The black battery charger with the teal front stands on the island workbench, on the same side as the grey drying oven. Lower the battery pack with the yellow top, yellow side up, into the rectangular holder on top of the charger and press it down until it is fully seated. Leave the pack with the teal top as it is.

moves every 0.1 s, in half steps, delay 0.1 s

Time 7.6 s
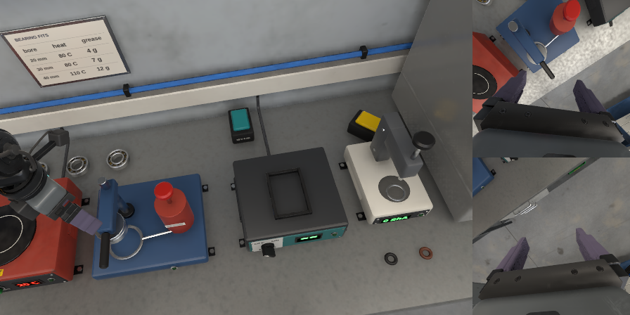C557 R521641242500599514598503480094e512573156 L412656323515599503580489441094e336586284

hold
B501501498
B503504492
B506508483
B509512475
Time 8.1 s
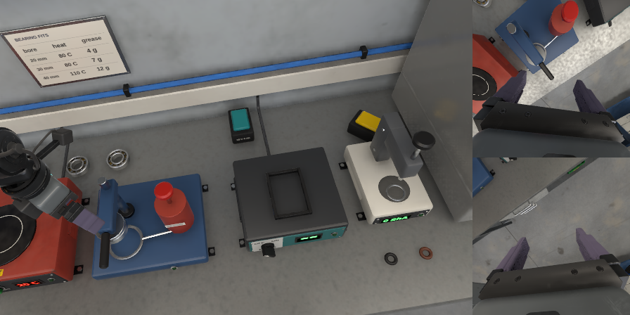C557 R521641241501599514597503478094e511573156 L414656324515599502579489440094e337586285

B512515467
B514518460
B517522453
B520525446
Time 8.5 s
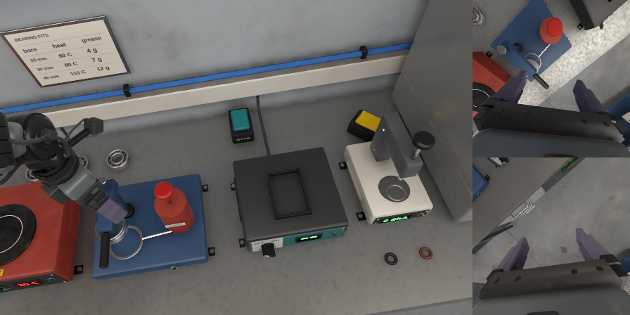C557 R523640236502599514594503467094e505574152 L426656330516599501572489431094e344586298

B522527440
B524530435
B526531431
B528533427
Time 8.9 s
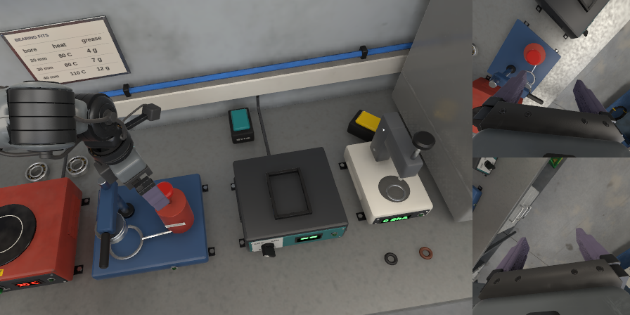C557 R526641226505599513587503450094e492574148 L448656337515599498557489419094e361586320

B529534423
B530535421
B530536420
B530536420
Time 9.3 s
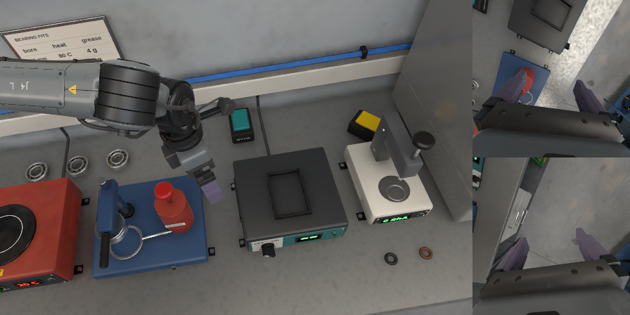C557 R526641213508599512572503431094e475574145 L477656340514599494536489408094e388586344

B530536420
B530536421
B529535423
B528533426
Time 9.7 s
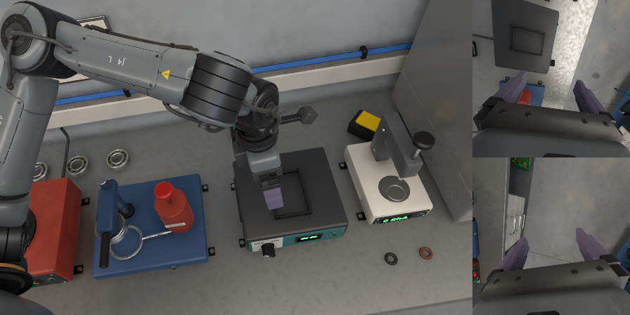C557 R523641201510599510553503415094e457574147 L507656336512599491513489401094e421586361

B527531429
B525529434
B522528439
B520525445
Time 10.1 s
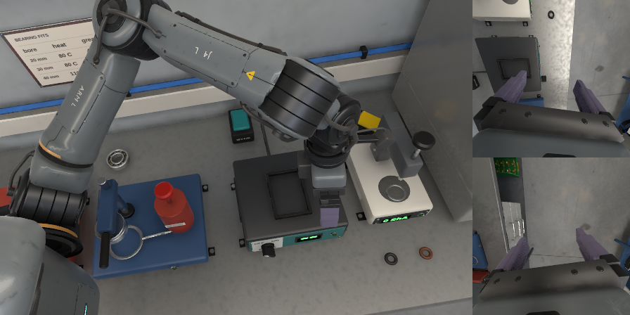C557 R519640191512599507533503406094e442574152 L532656326510599488491489401094e454586369

B518522451
B515519458
B512516466
B509513474
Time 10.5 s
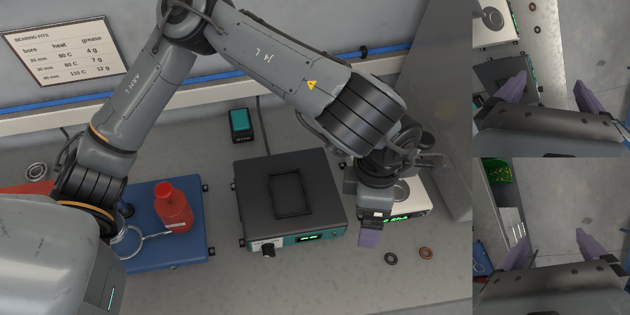C557 R514640184513599505519503402094e432574158 L546656316508599487477489403094e478586370

B507509481
B504505489
hold
hold
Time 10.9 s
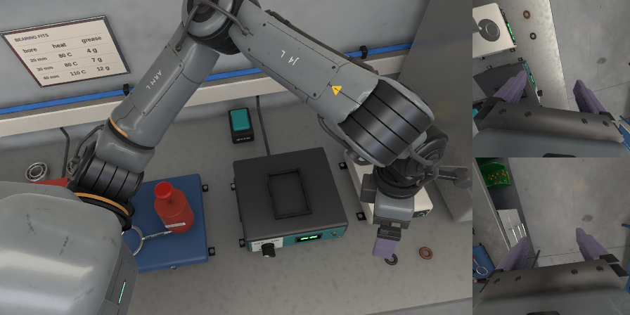C557 R512640182513599505514503401094e429574161 L551656312508599487472489405094e487586370

hold
hold
L497506523
L493514548
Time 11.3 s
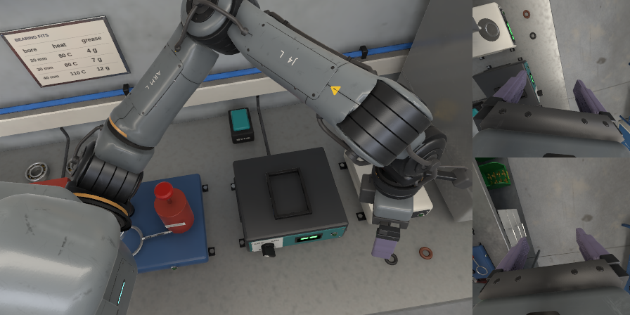C557 R512640182513599504515503401094e429573161 L551656313508599486472489405094e487586370

L489522570500504497500
L488526586499506493500
L487528594500506492500
L487528597500508492500e451530574
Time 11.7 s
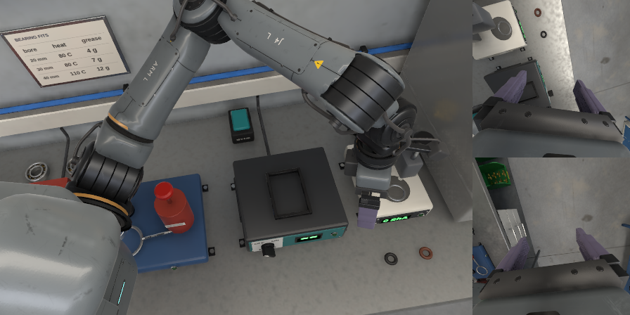C557 R512640182513599505515503401094e429574161 L549661330511598486469490405094e482590382

L487528597499510490500
L487528597499508490500
L486528596499508490500
L487528594499508490500e453568564
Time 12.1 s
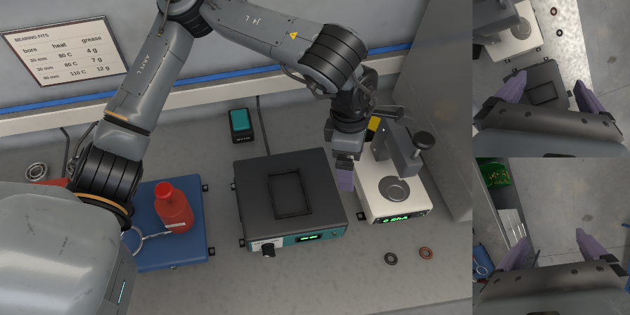C557 R512641182513599505515503401094e429574161 L546667351517597484462492408094e471599399

L490530597499508490500e454574557
L493532597499508490500e458578548
L496532595499508490500e462576539
L501532595499508490500e465570530
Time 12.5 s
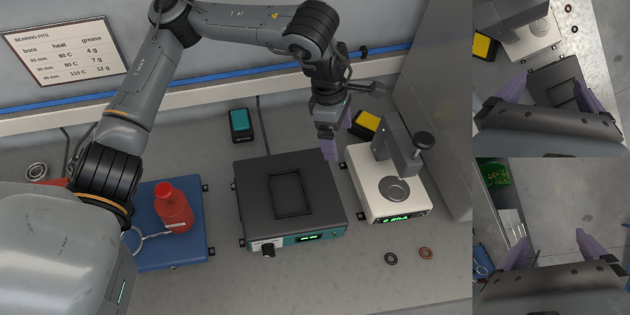C557 R512640182513599505515503401094e429574161 L543674373524595481455493411094e461616412

L507534595499508490500
L514536594499508490500
L524538590499508490500
L539538585499508490500
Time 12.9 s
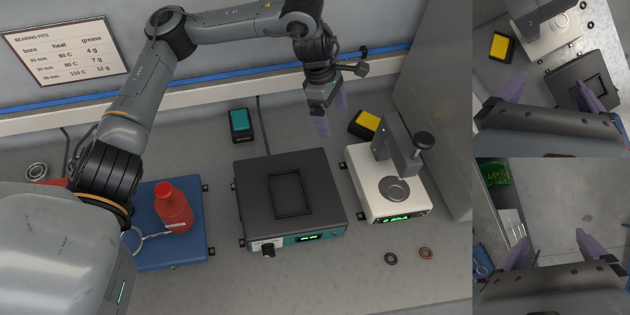C557 R512641182513599505515503401094e429574161 L546682394530593478449496414094e454628417

L553540574499508490500
L566542564498508489500e543492484
L575546553498508489500e560496476
L578552545498508489500e570504469
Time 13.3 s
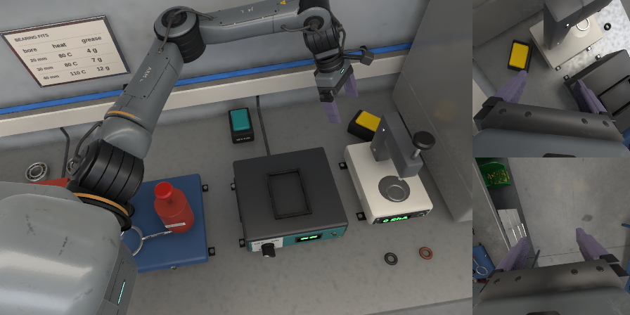C557 R512641182513599504515503401094e429574161 L558691410535590474443498418094e459628415

L577558538496508490500e580512463
L571566532497506491500e582520456
L566570523
L556572519500502497500
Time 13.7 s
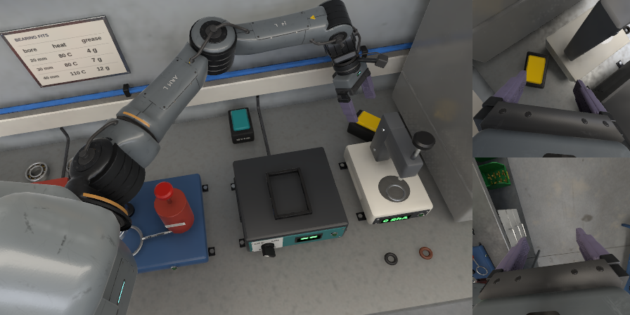C557 R512641182513599504515502401094e429573161 L574705419539587470439499421094e476630407

L542560510
L530546505
L517524500
L507508499
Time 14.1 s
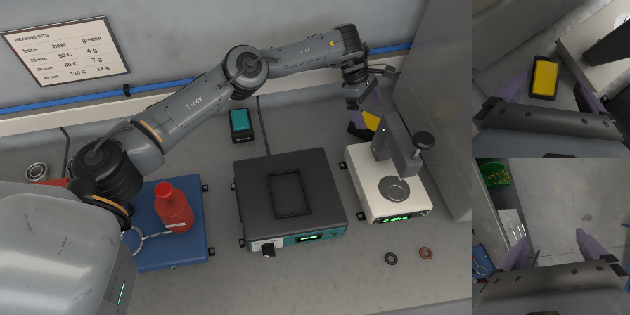C557 R512640182513599504515502401094e429573161 L581717421539587469438500421094e491640395

hold
hold
L510522499
L518544499
